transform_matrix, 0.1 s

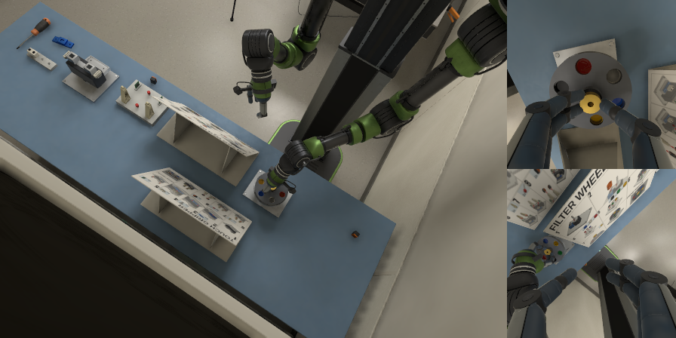R 397 -230 389, 0 0 -100, -64 -77 0, 41, tips 0 -30 145, 12 29 147, -12 29 147. L 507 -46 111, 0 1 -100, 96 -28 0, 20, tips 0 19 145, 12 -18 146, -12 -18 146. Base. Camera 935 -24 1328, -34 -10 -93, -53 84 11
right matrix: 0.768 -0.640 -0.003 0.397 -0.640 -0.768 -0.001 -0.230 -0.002 0.003 -1.000 0.389; gripper: 0.041; thumb: 0.000 -0.030 0.145; index: 0.012 0.029 0.147; middle: -0.012 0.029 0.147
left matrix: 0.283 0.959 -0.001 0.507 0.959 -0.283 0.008 -0.046 0.007 -0.003 -1.000 0.111; gripper: 0.020; thumb: 0.000 0.019 0.145; index: 0.012 -0.018 0.146; middle: -0.012 -0.018 0.146
base: 0.000 0.000 0.000

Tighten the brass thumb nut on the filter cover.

right matrix: 0.768 -0.640 -0.003 0.397 -0.640 -0.768 -0.001 -0.230 -0.001 0.003 -1.000 0.389; gripper: 0.042; thumb: 0.000 -0.030 0.146
left matrix: 0.145 0.989 0.002 0.506 0.989 -0.145 0.008 -0.046 0.008 0.000 -1.000 0.112; gripper: 0.024; thumb: 0.000 0.022 0.145; index: 0.012 -0.020 0.146; middle: -0.012 -0.020 0.146
